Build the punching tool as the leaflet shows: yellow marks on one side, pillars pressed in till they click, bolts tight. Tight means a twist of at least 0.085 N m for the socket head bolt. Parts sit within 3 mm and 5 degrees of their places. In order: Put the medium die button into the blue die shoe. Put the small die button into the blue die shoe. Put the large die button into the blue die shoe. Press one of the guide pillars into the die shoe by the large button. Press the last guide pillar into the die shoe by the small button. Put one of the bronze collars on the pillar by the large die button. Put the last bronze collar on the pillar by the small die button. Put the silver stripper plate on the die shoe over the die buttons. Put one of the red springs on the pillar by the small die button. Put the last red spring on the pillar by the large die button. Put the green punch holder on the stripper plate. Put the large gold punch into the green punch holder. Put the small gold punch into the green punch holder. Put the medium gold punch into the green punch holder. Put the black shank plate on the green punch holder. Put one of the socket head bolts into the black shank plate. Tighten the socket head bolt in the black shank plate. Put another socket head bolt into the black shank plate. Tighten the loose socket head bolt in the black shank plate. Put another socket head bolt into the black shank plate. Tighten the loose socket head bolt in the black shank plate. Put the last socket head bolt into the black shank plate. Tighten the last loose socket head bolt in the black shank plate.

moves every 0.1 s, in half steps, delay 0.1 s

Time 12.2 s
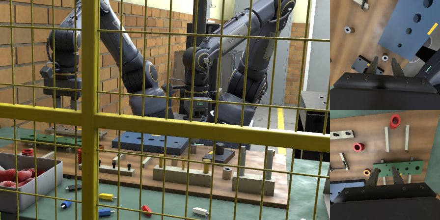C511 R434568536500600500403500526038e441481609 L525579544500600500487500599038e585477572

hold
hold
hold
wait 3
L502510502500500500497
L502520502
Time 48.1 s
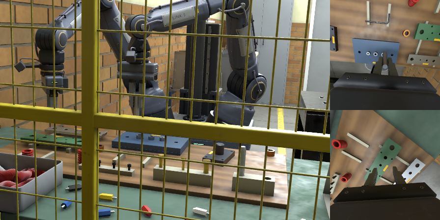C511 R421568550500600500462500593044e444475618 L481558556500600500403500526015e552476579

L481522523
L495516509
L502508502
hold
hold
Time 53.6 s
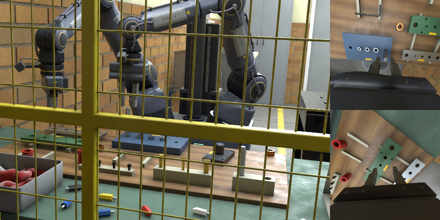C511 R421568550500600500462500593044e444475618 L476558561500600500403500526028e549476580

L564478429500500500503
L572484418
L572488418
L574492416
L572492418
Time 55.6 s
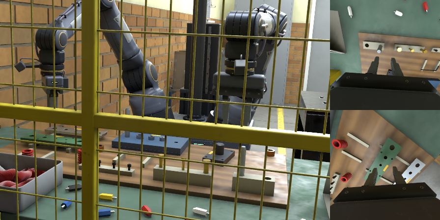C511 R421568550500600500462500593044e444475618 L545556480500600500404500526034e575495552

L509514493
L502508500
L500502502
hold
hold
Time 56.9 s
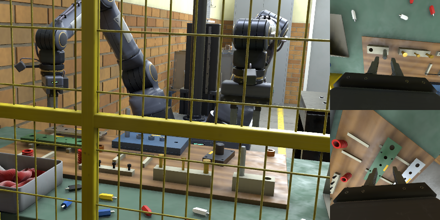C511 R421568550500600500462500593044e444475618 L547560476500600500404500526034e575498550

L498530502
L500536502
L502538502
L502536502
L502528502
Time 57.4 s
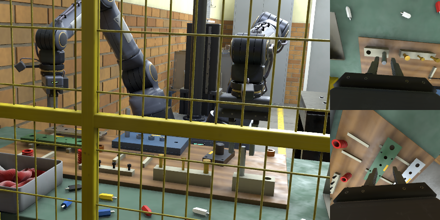C511 R421568550500600500462500593044e444475618 L547569476500600500404500526034e575499549

L500518502
hold
hold
L502498502500500500466
hold
L500498502
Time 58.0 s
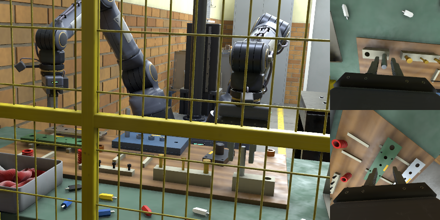C511 R421568550500600500462500593044e444475618 L547571476500600500404500526034e575500549

hold
hold
hold
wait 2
L498490502
L500480502
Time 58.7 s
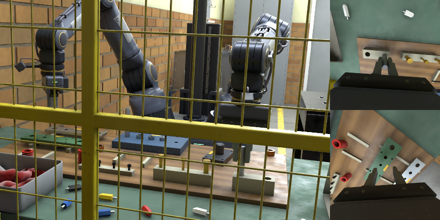C511 R421568550500600500462500593044e444475618 L547571476500600500404500526015e575500549

L499464504
L499454504
L499448504
L497446509
L488452530
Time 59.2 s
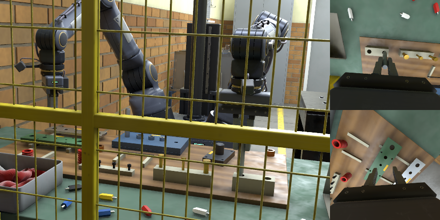C511 R421568550500600500462500593044e444475618 L547562477500600500404500526015e575497550

L477460558e514454536
L464472582e519444548
L458480597
L455486604
L456492606
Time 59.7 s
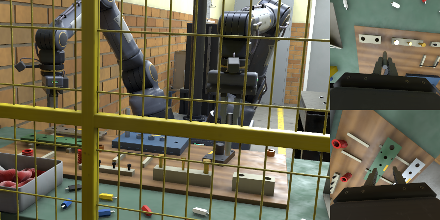C511 R421568550500600500462500593044e444475618 L540555492500600500404500526015e578486560

L456496606
L455498604
L454498606
L454502606
L455504604
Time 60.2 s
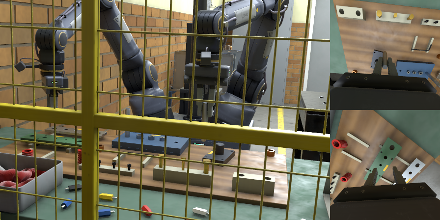C511 R421568550500600500462500593044e444475618 L528554518500600500404500526015e580475574

L453508604
L455512602
L459520599
L468526580
L475530559
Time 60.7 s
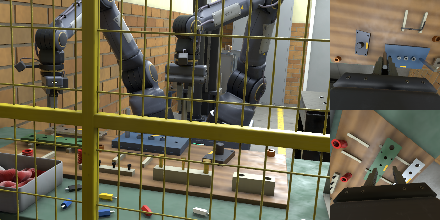C511 R421568550500600500462500593044e444475618 L516558546500600500404500526015e578470583

L487526532
L496518513
L502508502
hold
hold
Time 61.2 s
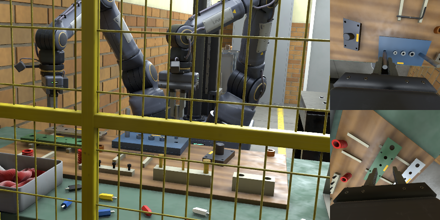C511 R421568550500600500462500593044e444475618 L513563552500600500404500526015e576470583

hold
hold
hold
L502498500
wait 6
L502506502
L503514504
L503516504
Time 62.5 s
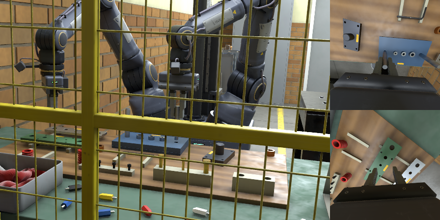C511 R421568550500600500462500593044e444475618 L513565551500600500404500526015e576470582

L502512502
hold
hold
L500498502
hold
hold
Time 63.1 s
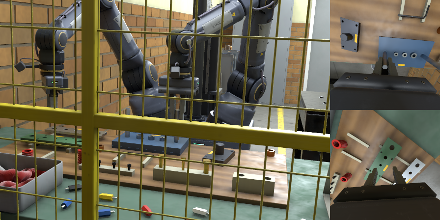C511 R421568550500600500462500593044e444475618 L513567552500600500404500526015e575471582

L502498502
L502500502
L502506502
L502510502
L502512502
L502512500
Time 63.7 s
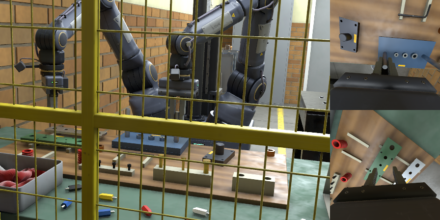C511 R421568550500600500462500593044e444475618 L513569552500600500404500526015e575471581

L502510500
L502510500
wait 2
L502506500
L502502502
L502498502
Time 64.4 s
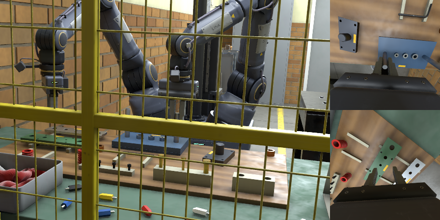C511 R421568550500600500462500593044e444476617 L513569552500600500404500526015e574471581

L502494502
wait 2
L502496500
L502500500500500500514
L502500500500500500513
hold
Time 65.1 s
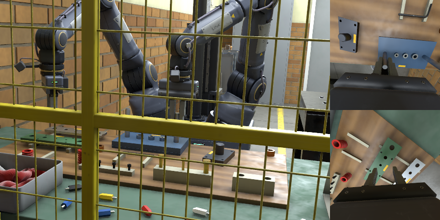C511 R421568550500600500462500593044e444475618 L513569552500600500404500526015e574471581

hold
hold
hold
hold
hold
hold
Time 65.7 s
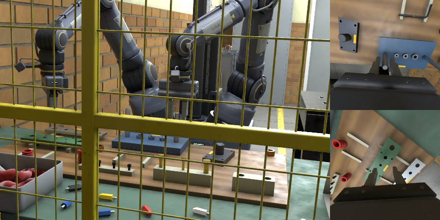C511 R421568550500600500462500593044e444475618 L513569551500600500404500526028e574471581

hold
R502486502 L503486504
R506476501 L503470504
R527472494 L500446502
R551478488 L502432502
R578490480 L504438501
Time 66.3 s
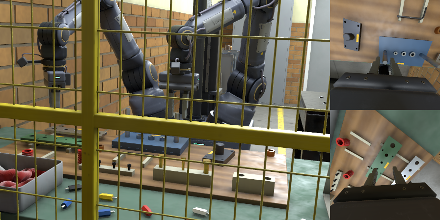C511 R424564549500600500462500593044e445474619 L513562551500600500404500526028e576470583

R594504478 L512458502500500500503
R597520475 L532482499
R597532475 L558494495500500500507
R592544478 L584504493
R580552480 L598510493500500500509
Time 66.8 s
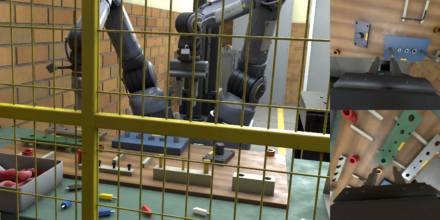C511 R449570543500600500462500593044e452474612 L524555550500600500404500527035e586468589

R555554488e508518460 L604514492
R531550493 L604516492500500500504
R512536498 L602520492
R504520501 L604522492
R500508502 L604526492
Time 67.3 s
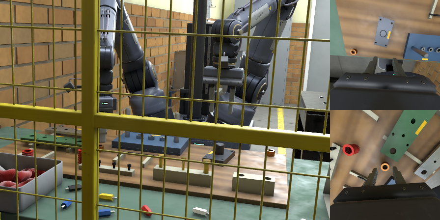C511 R457581540500600500462500593044e453477605 L550560548499600500404499527043e599467600

L600528493
L596534491
L596542491
L590552492
L580558494
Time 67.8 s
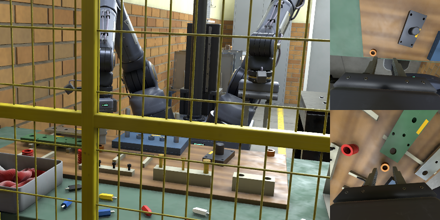C511 R457581540500600500462500593044e453478605 L575570545499600500404499527043e603467604

L554556498
L532550499
L514534500
L504520501
hold
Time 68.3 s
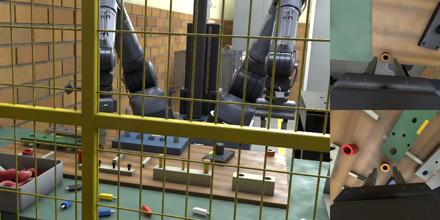C511 R457581540500600500462500593044e453478605 L583581545500600500404499527043e602468598

hold
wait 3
R498500502 L498500502
hold
L498498502
hold
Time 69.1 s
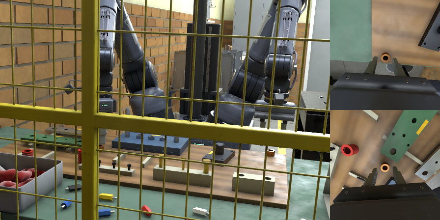C511 R457581540500600500462500593044e453478605 L583581545500600500404500527043e602468598

hold
R498508502
R498518502
R498524502
R500518502
R500510502
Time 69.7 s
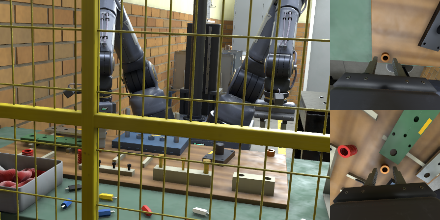C511 R457585541500600500462500593044e453479603 L583581545500600500404500527043e602468598

hold
hold
R500498502500500500460
R500498502500500500460
R500498502500500500460
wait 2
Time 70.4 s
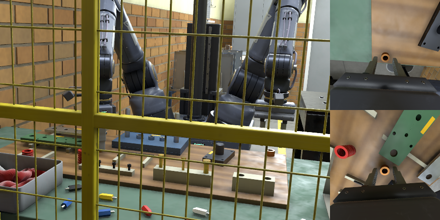C511 R457586541500600500462500593033e453479603 L583581545500600500404500527043e602468598

R500498502500500500467
hold
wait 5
R500486502500496500500
R500470502500492500500
R503450504500480500500
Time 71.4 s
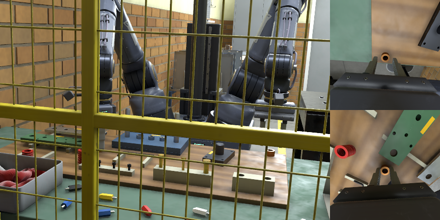C511 R457584541500600500461500592025e453478604 L583581545500600500404500527043e602468598

R505436509500470500500
R510432515500464500500
R515434520500462500500
R522438525500462500500
R525440529500462500500
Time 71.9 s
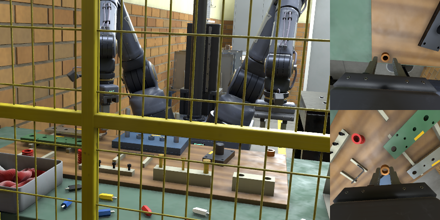C511 R459569544500600500437500577025e452473614 L583581545500600500404500527043e602468598

R528444534500462500500
R530448538502464500500
R535452541502464500500
R537458543500464500500
R540466547500462500500
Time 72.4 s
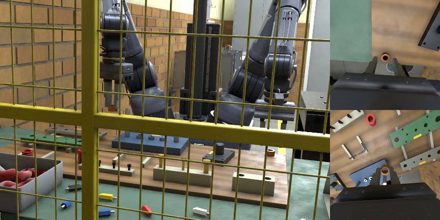C511 R467556552500600500415500553025e453469626 L583581545500600500404500527043e602468598

R540476549500462500500
R533496542500468500500
R525512531500474498500
R513518516
R505514505502494500500
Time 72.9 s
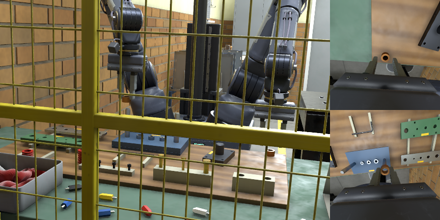C511 R475554562500600500404500527025e453467632 L583581545500600500404500527043e602468598

hold
R500502502500500500500
hold
hold
hold
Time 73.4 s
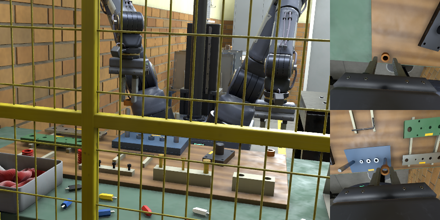C511 R476555562500600500403500526025e453467631 L583581545500600500404500527043e602468598

R498508500
R498518500
R498532502
R500540502
R500548502
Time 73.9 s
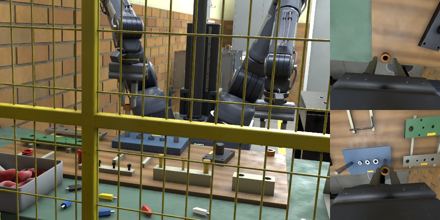C511 R475561562500600500403500526025e453468628 L583581545500600500404500527043e602468598

R500550502
R498552502
R500552502
R500550502
R500548502
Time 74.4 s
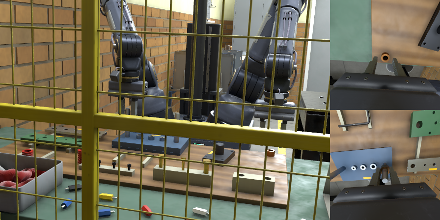C511 R475575562500600500403500526025e453470621 L583581545500600500404500527043e602468598

R498536502
R500522502
R500510502
hold
hold
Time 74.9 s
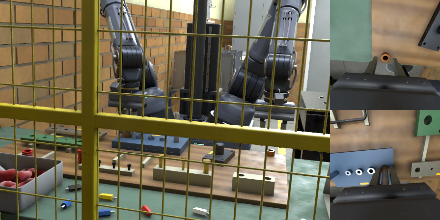C511 R475580562500600500403500526025e453471618 L583581545500600500404500527043e602468598

R500500502500500500514
R500500502500500500512
hold
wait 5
L498510502
L496520503
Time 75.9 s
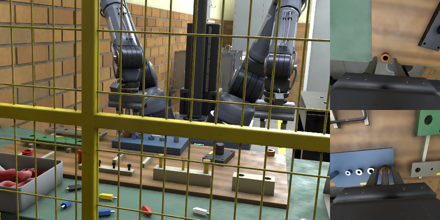C511 R475581562500600500403500526037e453471617 L583581545500600500404500527043e602468598

L496524503
L498518502
L500508502
hold
hold
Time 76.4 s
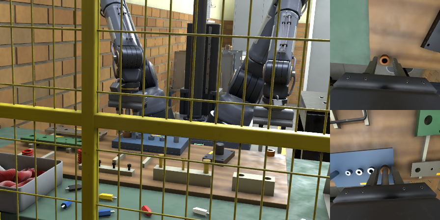C511 R475581562500600500403500526037e453471617 L582586545500600500404500527043e601469594

L500500500498500500460
L500500500498500500460
L500498502500500500460
hold
hold
L500500502500500500468
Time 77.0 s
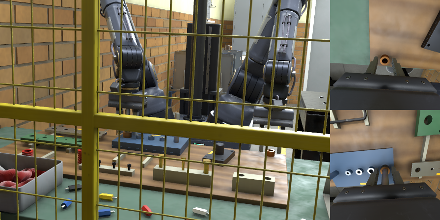C511 R475581562500600500403500526037e453471617 L582586545500600500404500527032e601469594

hold
hold
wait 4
R500484502 L500486502
R500464502 L496468503
R500434502 L482440503
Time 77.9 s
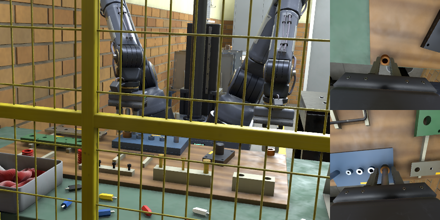C511 R475577562500600500403500526037e453471620 L582583545500600500404500527025e602469597

R498414502 L466422505
R498402502 L445416508
R499408504500500500505 L429422509
R495436505500496500500 L416436509
R487464506500488500512 L406444510500500500500
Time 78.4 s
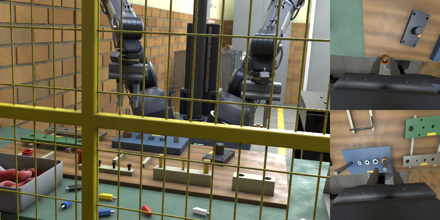C511 R475556562500600499403500525037e453467631 L568564546500600500404500527025e602467605

R464488514500468500500 L401452513
R439502524500446500524 L399456514
R422512532500432500500 L399464514
R414518533500426502511 L397470512
R414526533500422502500 L395476512
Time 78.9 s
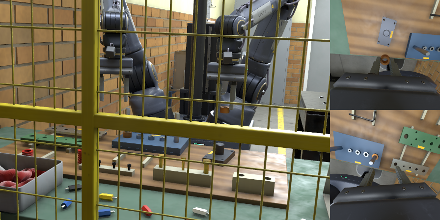C511 R460557567500600500402500480072e450467639 L542554549500600500404500526025e596467598

R414530533500420502500 L393480512
R418536533500422500500 L395486512
R422542530500422500500 L399494512
R428554529500422500500 L417508511
R441560525500424502500 L446518506
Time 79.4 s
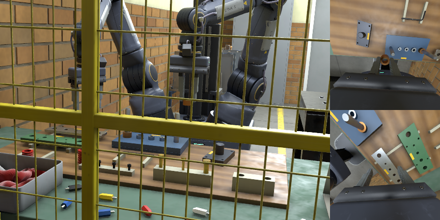C511 R439567575501600500437501422072e447468642 L516552551500600500404500527025e581468587

R456562519498432502500 L474520504
R475556510498444502500 L492514501
R491540505500466500500 L502508502
R498522502500484500500
R500508502
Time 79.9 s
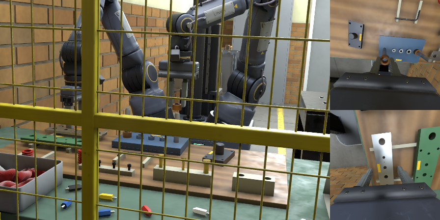C511 R432580577501600500473500404072e443471636 L513556552500600500404500527025e578469585

hold
hold
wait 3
R504498499 L504498501
hold
hold
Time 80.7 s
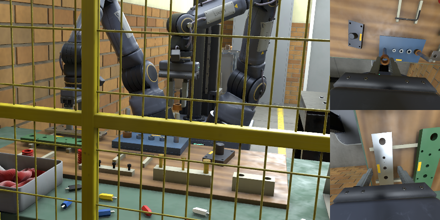C511 R433580577500600500474500404072e443471636 L513555552500600500404500527025e579469585

hold
L502508500
L504518499
L504532499
L502540502
L502548502
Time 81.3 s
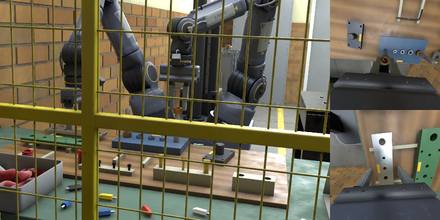C511 R433580577500600500474500404072e443471636 L513560551500600500404500527025e577470583

L502552502
R502498502 L502554502
L502550502
L504550501e484514474
L504548501e486516474
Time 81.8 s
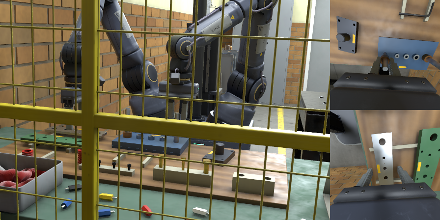C511 R433580577500600500474500404072e443471636 L513573552500600500404500527025e573472579

L502538502
L502524502
L502508502
hold
hold
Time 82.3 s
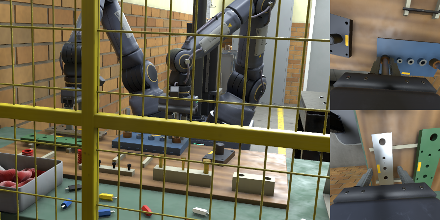C511 R433580577500600500474500404072e443471636 L513580552500600500404500527025e571474576

L504502499500500500515
L504502499500500500512
hold
hold
hold
hold
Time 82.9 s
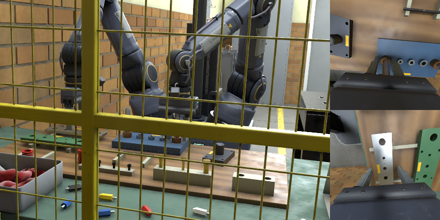C511 R433580577500600500474500404072e443471636 L513581551500600500404500527037e571474576

hold
L500498502
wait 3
R502510502
R502522502
R500528502
R500520502
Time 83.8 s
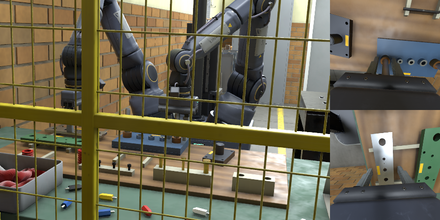C511 R433584577501600500474500404072e442472634 L513581551500600500404500527037e571474576

R500510502
hold
hold
R502498502500500502460
R502498502500500502460
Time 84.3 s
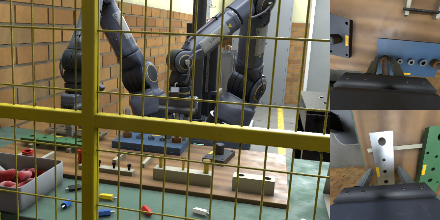C511 R433585577500600500474500404072e442472633 L513581551500600500404500527037e571474576

R502498502500500500460
R502498500500500500460
R502498500500500500460
R502500502500500500490
R502500502500500500490
R502500502500500500490
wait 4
R502484500 L502486502
